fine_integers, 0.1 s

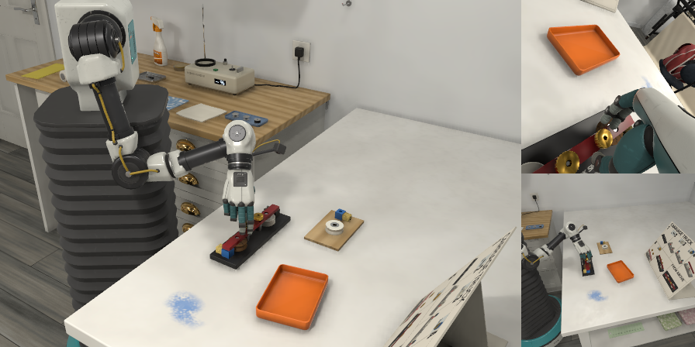R 380 -386 65, 0 0 -100, -2 -100 0, 39, tips 15 19 124, 24 74 125, 6 74 125, -10 41 66, -22 39 59. Base. Camera 364 -1542 825, 4 88 -47, 100 -4 1
38050,-38649,6482,-31397,381,-50,3948,1454,1942,12378,2377,7377,12533,590,7403,12527,-988,4057,6576,-2159,3895,5905,0,0,0

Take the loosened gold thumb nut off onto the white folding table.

38127,-38669,6412,-31434,726,-9,3953,1460,1951,12379,2373,7361,12531,589,7412,12509,-989,4060,6590,-2116,3917,5886,18,-5,3
